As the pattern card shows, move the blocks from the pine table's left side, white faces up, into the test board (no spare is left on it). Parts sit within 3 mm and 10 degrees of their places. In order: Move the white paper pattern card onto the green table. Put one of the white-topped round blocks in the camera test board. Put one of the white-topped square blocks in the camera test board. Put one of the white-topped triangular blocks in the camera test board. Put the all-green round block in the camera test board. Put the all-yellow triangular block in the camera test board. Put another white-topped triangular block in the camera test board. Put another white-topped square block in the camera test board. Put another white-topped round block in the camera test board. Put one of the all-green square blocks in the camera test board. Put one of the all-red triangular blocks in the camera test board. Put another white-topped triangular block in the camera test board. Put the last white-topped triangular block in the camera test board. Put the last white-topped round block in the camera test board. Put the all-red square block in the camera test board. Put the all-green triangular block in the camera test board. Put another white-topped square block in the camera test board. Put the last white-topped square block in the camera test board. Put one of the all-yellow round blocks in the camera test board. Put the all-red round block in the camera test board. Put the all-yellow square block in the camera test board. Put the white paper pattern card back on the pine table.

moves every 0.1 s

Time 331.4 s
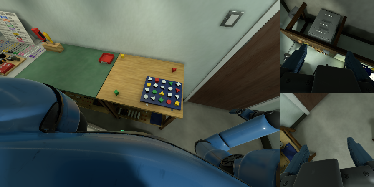C560 R668654292531590530569500428094e589646247 L323622243461568438592523468094e403637269

R514500480499504500500 B497504518
R513500481500504500500 B497504518
R512500482500504500500 B497504517
R510500483500503500500 B497504516
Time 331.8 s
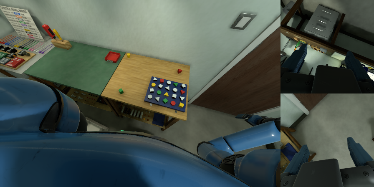C560 R673654283533590528565500424094e591645244 L323622243461568438592523468094e403637269

R509500484500503500500 B497504515
R509499485500503500500 B497504514
R509499486500503500500 B498503513
R507500487 B498502511
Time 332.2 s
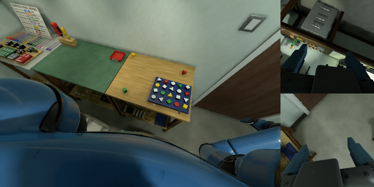C560 R678654277534590527561500421094e593645242 L323622243461568438592523468094e403637269

R507501488500502500500 B498502510
R506501489500502500500 B498503509
R504499491500502499500 B499502508
R503499493 B499501507
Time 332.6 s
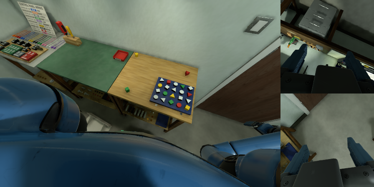C560 R680654272535590526559500419094e594644241 L323622243461568438592523468094e403637269

R503500494499501500500 B499501506
R504501495 B499502504
R502500497 B500501502
hold
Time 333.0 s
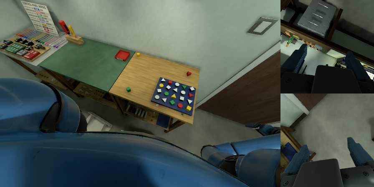C560 R681654270535590525558499419094e594644240 L323622243461568438592523468094e403637269

R500499499
hold
R501500500
hold
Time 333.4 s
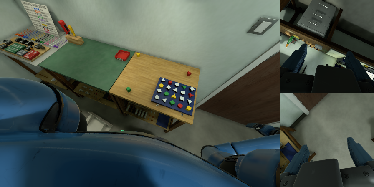C560 R681654269535590525558499419094e594644240 L323622243461568438592523468094e403637269

hold
hold
R500502500 L500501500
R500505500e500505500 L500504500e500505500
R500508500e501509500 L500508500e500509500
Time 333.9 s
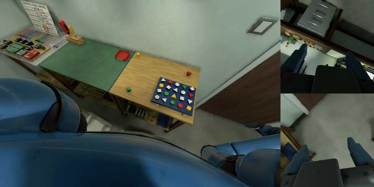C560 R681655270535590525558499419094e594644240 L323622243461568438592523468094e403637269

R500510500e501512500 L500511500e499512500
R500513500e501514500 L500513500e500514500
R500516500e500517500 L500517500e500517500
R500519500e500519500 L500519500e500519500
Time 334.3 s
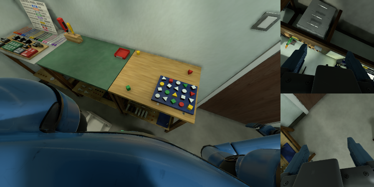C560 R681654270535590525558499419094e595644240 L323622243461568438592523468094e403637269

R500522500e499521500 L500522500e501521500
R500525500e498522499 L500525500e503522500
R500525500e498521499 L500525500e503522499
R500521500e499520500 L500520500e501520500
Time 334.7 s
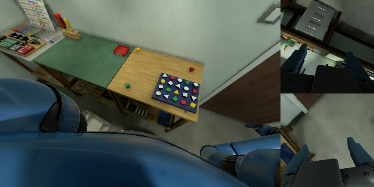C560 R681656270535590525558499419094e594646240 L323623243461568438592523468094e404638269

R500519499e500520500 L500518500e499519500
R500518499e501520500 L500519500e499520500
R500520500e500521500 L500521500e500521500
R500521500e499521500 L500521500e500521500
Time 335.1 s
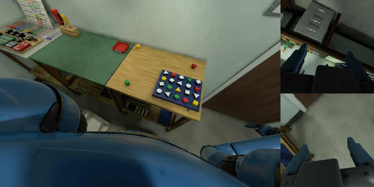C560 R681656269536590525558499419094e594644240 L323623243461568438592523468094e404637269

R500522500e499521500 L500521500e500521500
R500520500e500520500 L500520500e500520500
R500518500e501519500 L500518500e499519500
R500519500e500520500 L500519500e500520500
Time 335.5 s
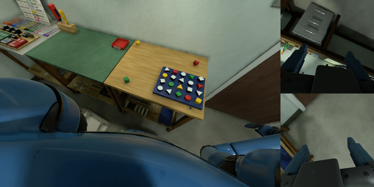C560 R681656269535590525558499419094e594644240 L323623243461568438592523468094e404637269

R500520500e500520500 L500520500e500520500
R500519500e500520500 L500519500e500520500
R500520500e500520500 L500520500e500520500
R500520500e500520500 L500520500e500520500
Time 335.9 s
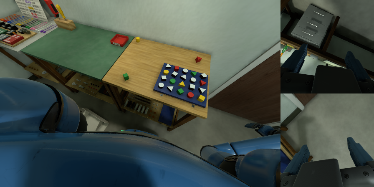C560 R681656270535590525558499419094e594644240 L323623243461568438592523468094e404637269

R499520500e500520500 L500520500e500520500
R500519500e500520500 L500519500e499520500
R500521500e500520500 L500520500e500520500
R500520500e500520500 L500520500e500520500
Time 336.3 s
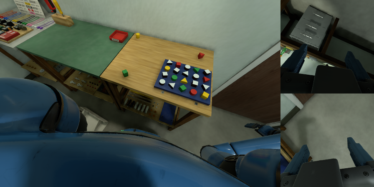C560 R681656270535590525558499419094e594645240 L323623243461568438592523468094e404637269

R500519500e500520500 L500520500e500520500
R500518500e501520500 L500519500e499520500
R500520500e500520500 L500520499e500520500
R500520500e500520500 L500519499e500520500
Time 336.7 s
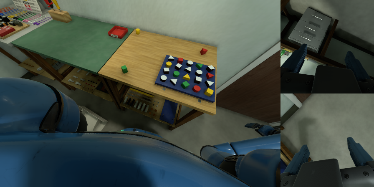C560 R681656270535590525558499419094e594644240 L323623243461568438592523468094e404637269

R500520500e500520500 L500520500e500520500
R500520500e500520500 L500521500e500520500
R500519500e500520500 L500519500e500520500
R500519500e500520500 L500519500e499520500
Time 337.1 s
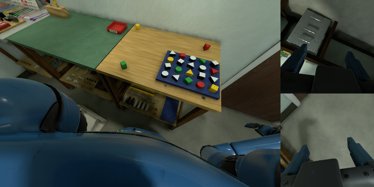C560 R681656270535590525558499419094e594644240 L323623243461568438592523468094e404637269

R500521500e500520500 L500521500e500520500
R500521500e500520500 L500521500e500520500
R500520499e500520500 L500520500e500520500
R500518499e501520500 L500518500e499519500
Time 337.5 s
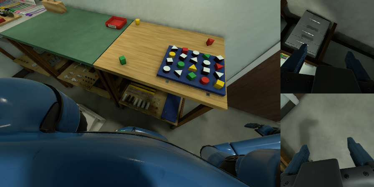C560 R681656270535590525558499419094e594646240 L323623243461568438592523468094e404638269

R500519500e500520500 L500519500e500520500
R500521500e500520500 L500520500e500520500
R500520500e500520500 L500520500e500520500
R500520500e500520500 L500520500e500520500
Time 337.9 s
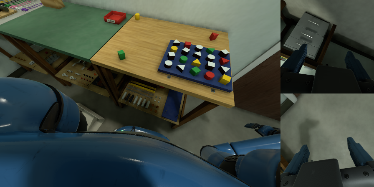C560 R681656269535590525558499419094e594646240 L323623243461568438592523468094e404638269

R500519500e500520500 L500519500e499520500
R500516500e502520500 L500516500e498519500
R500513500e503518501 L500513500e496517501
R500510500e502513500 L500510500e498513500
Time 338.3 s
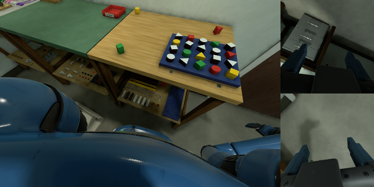C560 R681654269535590525558499419094e594644240 L323622243461568438592523468094e403637269

R500507500e500507500 L500507500e500508500
R500504500e500503500 L500504500e501504500
hold
L500501500
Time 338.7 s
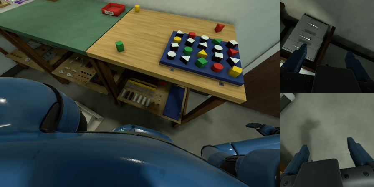C560 R681654270535590525558499419094e595644240 L323621243461568438592524468094e403636269

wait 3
R500501500 L500501500
R500505500e500505500 L500505500e500506500
R500512500e500512500 L500512500e500512500
R500518500e500518500 L500518500e500518500
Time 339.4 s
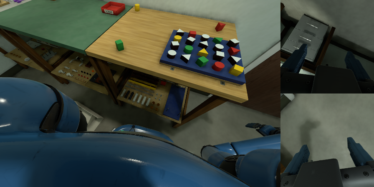C560 R681655270535590525558499419094e594644240 L323622243461568438592523468094e403637269

R500522500e499520500 L500522500e501521500
R500526500e497522499 L500526500e503523499
R500523500e499521500 L500523500e502522500
R500520500e500520500 L500520500e500520500
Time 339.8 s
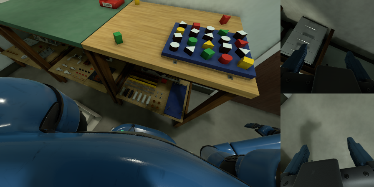C560 R681656270535590525558499419094e594646240 L323623243461568438592523468094e404638269

R500519500e500520500 L500519500e500519500
R500520500e500520500 L500520500e500520500
R500520500e500520500 L500520500e500520500
R500520500e500520500 L500520500e500520500
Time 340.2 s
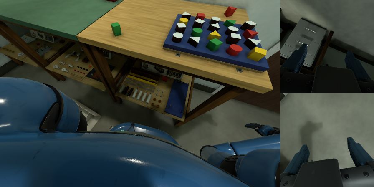C560 R681656270535590525558499419094e594644240 L323623243461568438592523468094e404637269

R500519500e500520500 L500519500e500520500
R500520500e500520500 L500520500e500520500
R500520500e500520500 L500520500e500520500
R500520500e500520500 L500520500e500520500
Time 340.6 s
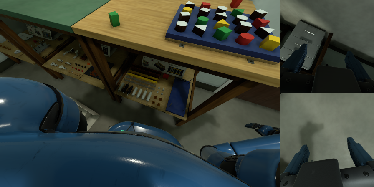C560 R681656270535590525558499419094e594645240 L323623243461568438592523468094e404637269

R500519500e500520500 L500519500e499520500
R500517500e501520500 L500517500e498519500
R500513500e503518501 L500513500e496517501
R500507500e502511500 L500507500e497510500
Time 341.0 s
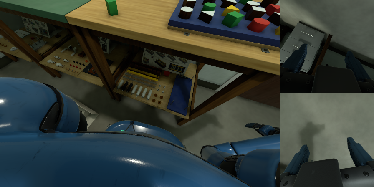C560 R681655270535590525558499419094e594644240 L323622243461568438592523468094e403637269

hold
hold
hold
hold
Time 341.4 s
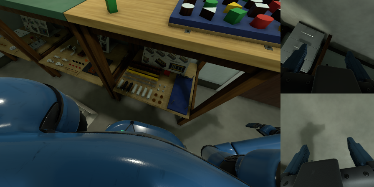C560 R681654270535590525558499419094e595644240 L323622243461568438592523468094e403636269

hold
R501501494499506501500 L495514506502504496460
R502502488498512502500 L490530512505507493460
R503502485498515502500 L490539516507509491460
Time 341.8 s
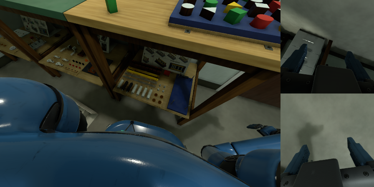C560 R682655266536591519548499412094e595644240 L320630247462574444591518463092e404637269

R503502483498516501500 L491543518509510489500
R502501482498517501500 L494546519510510489465
R502501483498518501500 L497546520510509489500
R502501483498517501500 L500546521510509489500
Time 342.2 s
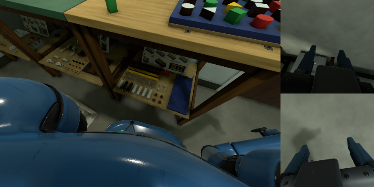C560 R683656258538592506523497403094e595644240 L318651256469587460587509452054e405638268

R501500483497517500500 L503545521511508489500
R501499482497518499500 L507544522512507489500
R500499483498518499500 L509542522513507490500
R500499483498517499500 L512541522513506490500
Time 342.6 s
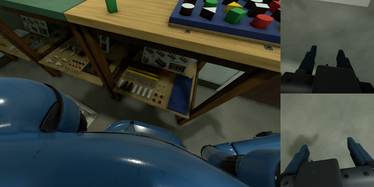C560 R683655250539592492496493400094e595644240 L321671265481596480582504443050e407639267

R500499483498517499500 L515540522513505489500
R499498482498518498500 L517538523513504489500
R498497483498517497500 L518535522514504490500
R498497483498517497500 L520533522514503490500
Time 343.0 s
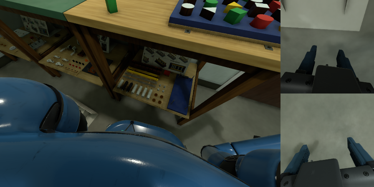C560 R683654243538590479469491405094e594644240 L329687275497600501579503439050e409640265

R498497483498517497500 L522532523514502489500
R498496484498517496500 L523529523514501489500
R498495484498517496500 L523526522514500490500
R497495484498517496500 L524523522514500490500
